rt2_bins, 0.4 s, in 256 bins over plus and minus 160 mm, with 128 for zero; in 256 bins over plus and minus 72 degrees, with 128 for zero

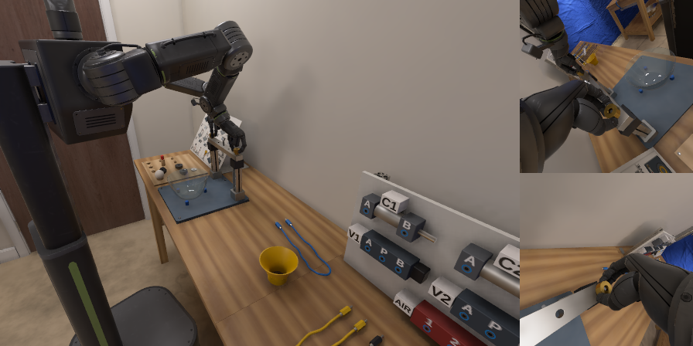R 492 -129 226, 0 1 -100, 34 -94 -1, 16, tips 10 25 104, 19 52 104, 5 55 105, -8 36 47, -18 35 43. L 546 97 227, 0 0 -100, 42 91 0, 14, tips 15 -27 104, 21 -58 107, 5 -50 105, -9 -36 47, -18 -35 43. Base. Camera -139 -853 590, 65 62 -44, 69 -72 2

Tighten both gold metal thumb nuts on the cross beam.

0 127 128 128 128 128 125 251 128 128 128 128 128 128 128 128 128 128 128 128 128 128 128 128 128 129 128 128 126 255 127 126 126 128 132 126 127 129 127 128 128 128 128 128 128 128 128 128
